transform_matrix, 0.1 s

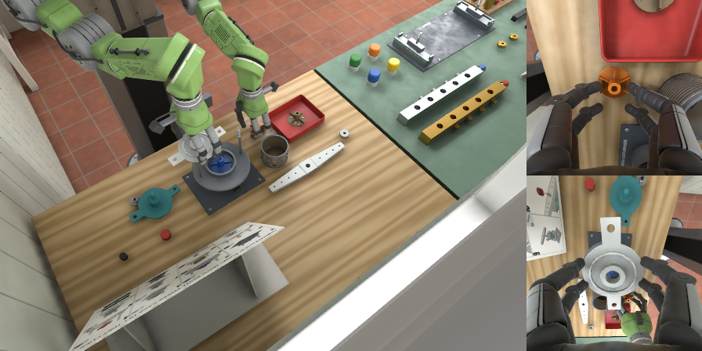R 507 -51 203, -4 -2 -100, -100 -8 4, 77, tips 19 -49 147, 18 45 147, -18 45 147, -18 -48 146. L 423 162 25, 0 0 -100, 100 0 0, 34, tips 18 25 147, 18 -25 147, -18 -25 146, -18 25 146. Base. Camera 1019 -218 901, -43 30 -85, 58 82 0
right matrix: 0.082 -0.996 -0.042 0.507 -0.996 -0.082 -0.024 -0.051 0.021 0.043 -0.999 0.203; gripper: 0.077; thumb: 0.019 -0.049 0.147; index: 0.018 0.045 0.147; middle: -0.018 0.045 0.147; ring: -0.018 -0.048 0.146
left matrix: -0.001 1.000 0.003 0.423 1.000 0.001 0.003 0.162 0.003 0.003 -1.000 0.025; gripper: 0.034; thumb: 0.018 0.025 0.147; index: 0.018 -0.025 0.147; middle: -0.018 -0.025 0.146; ring: -0.018 0.025 0.146
base: 0.000 0.000 0.000

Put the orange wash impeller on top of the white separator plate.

right matrix: 0.012 -1.000 -0.009 0.513 -1.000 -0.012 -0.006 -0.012 0.005 0.009 -1.000 0.197; gripper: 0.063; thumb: 0.019 -0.040 0.147; index: 0.018 0.028 0.146; middle: -0.018 0.028 0.146; ring: -0.018 -0.028 0.145
left matrix: -0.001 1.000 0.003 0.423 1.000 0.001 0.002 0.162 0.002 0.003 -1.000 0.025; index: 0.018 -0.026 0.147; ring: -0.018 0.024 0.147
